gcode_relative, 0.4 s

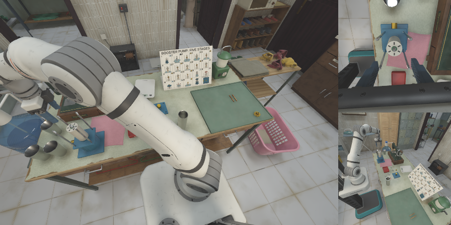R 452 496 338, 0 0 -100, 100 4 0, 66. Base. Camera -7 128 801, 56 -17 -81, -30 -96 0

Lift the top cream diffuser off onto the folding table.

G91 G1 X0.0 Y0.3 Z-36.1 A0.1 B0.0 C-3.9 S65.8
